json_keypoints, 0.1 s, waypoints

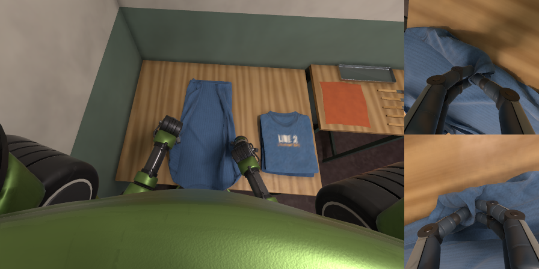R 351 -158 28, 0 0 -100, -99 14 0, 8, tips 0 -13 145, 12 13 146, -12 13 146. L 374 158 92, -18 -3 -98, 93 33 -18, 0, tips 0 7 146, 12 -4 146, -12 -4 148. Base. Camera 86 4 977, 35 3 -94, 7 -100 0
{"right": {"points": [351.2, -157.9, 148.4, 365.1, -160.3, 28.4, 337.1, -156.2, 28.4], "thumb": [0.0, -12.6, 144.6], "index": [11.5, 13.0, 146.1], "middle": [-11.5, 12.7, 145.7]}, "left": {"points": [395.7, 162.4, 210.4, 383.6, 161.6, 90.6, 365.1, 155.0, 94.2], "thumb": [0.0, 7.4, 146.0], "index": [11.5, -4.3, 146.3], "middle": [-11.5, -4.4, 147.8]}, "base": [0.0, 0.0, 0.000]}

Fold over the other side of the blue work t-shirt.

{"right": {"points": [348.9, -159.2, 148.0, 361.5, -161.3, 28.0, 336.3, -157.7, 28.0], "thumb": [0.0, -11.1, 144.2], "index": [11.5, 11.3, 145.6], "middle": [-11.5, 11.2, 144.9]}, "left": {"points": [395.8, 162.4, 209.6, 384.1, 161.7, 89.7, 364.8, 154.9, 93.4], "thumb": [0.0, -21.2, 128.5], "index": [11.5, 15.4, 135.6], "middle": [-11.5, 19.4, 134.8]}, "base": [-0.3, 0.0, 0.000]}
